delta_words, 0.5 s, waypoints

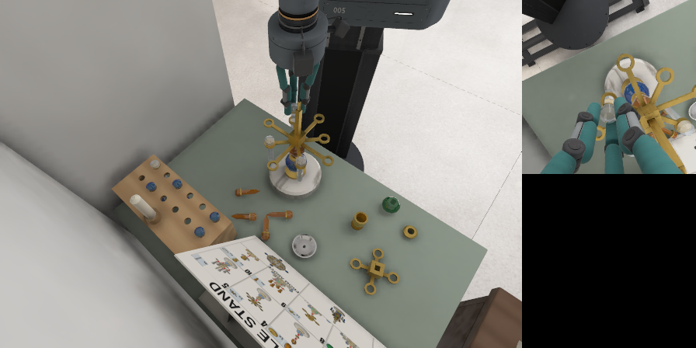R 40 493 459, 0 100 0, 91 0 -40, 21. Base. Camera 706, -6 86 50, 100 7 0

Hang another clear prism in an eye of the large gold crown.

R down 24 tipaway 0 close 4 B500500500
